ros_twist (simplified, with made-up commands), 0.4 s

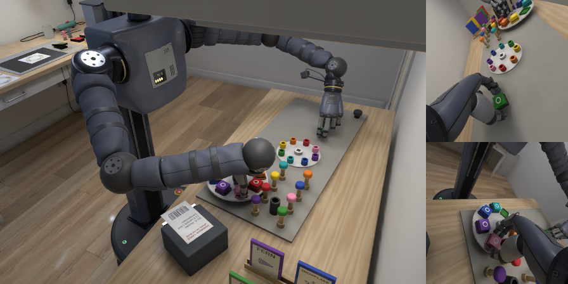R 505 -146 857, 0 1 -100, -69 72 1, 34, tips 14 27 125, 23 77 128, 1 75 128, -13 114 119, -29 106 102. L 580 297 828, 0 0 -100, -31 95 0, 44, tips 15 -17 125, 23 -76 126, 7 -77 125, -9 -40 66, -21 -39 60. Base. Camera 838 -716 1479, -49 66 -58, 82 57 -4

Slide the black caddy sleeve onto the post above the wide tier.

right_twist: {linear: {x: 0.000, y: 0.000, z: 0.000}, angular: {x: 0.00, y: 0.00, z: 0.00}}
right_gripper: {position: 0.047}
right_thumb: {thumb_x: -0.002, thumb_y: -0.005, thumb_z: -0.001}
right_index: {index_x: -0.002, index_y: 0.006, index_z: -0.002}
right_middle: {middle_x: 0.005, middle_y: 0.008, middle_z: -0.003}
right_ring: {ring_x: 0.000, ring_y: 0.000, ring_z: 0.000}
right_little: {little_x: -0.002, little_y: 0.006, little_z: -0.004}
left_twist: {linear: {x: 0.000, y: 0.000, z: 0.000}, angular: {x: 0.00, y: 0.00, z: 0.00}}
left_gripper: {position: 0.044}
left_thumb: {thumb_x: 0.000, thumb_y: 0.000, thumb_z: 0.000}
left_index: {index_x: 0.000, index_y: 0.000, index_z: 0.000}
left_middle: {middle_x: 0.000, middle_y: 0.000, middle_z: 0.000}
left_ring: {ring_x: 0.000, ring_y: 0.000, ring_z: 0.000}
left_little: {little_x: 0.000, little_y: 0.000, little_z: 0.000}
cmd_vel: {linear: {x: 0.000, y: 0.000}, angular: {z: 0.000}}
